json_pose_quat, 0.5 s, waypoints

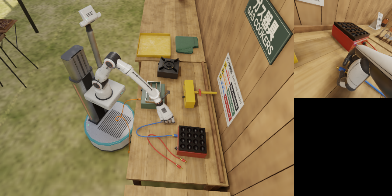R 741 45 829, 16 24 -96, 80 -60 -2, 11, tips 25 44 154, 25 90 156, 9 61 105, -14 57 94, -30 56 85. Base. Camera 984 -760 2212, -31 52 -80, 88 48 -2
{"arm": {"position": [0.741, 0.045, 0.829], "rotation": [0.071, -0.884, -0.444, -0.125], "gripper": 0.011, "thumb": [0.025, 0.044, 0.154], "index": [0.025, 0.090, 0.156], "middle": [0.009, 0.061, 0.105], "ring": [-0.014, 0.057, 0.094], "little": [-0.030, 0.056, 0.085]}, "base": [0.000, 0.000, 0.000]}

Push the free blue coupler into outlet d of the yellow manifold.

{"arm": {"position": [0.740, 0.045, 0.816], "rotation": [0.071, -0.884, -0.443, -0.127], "gripper": 0.010, "thumb": [0.025, 0.043, 0.154], "middle": [0.009, 0.062, 0.106]}, "base": [0.000, 0.000, 0.001]}
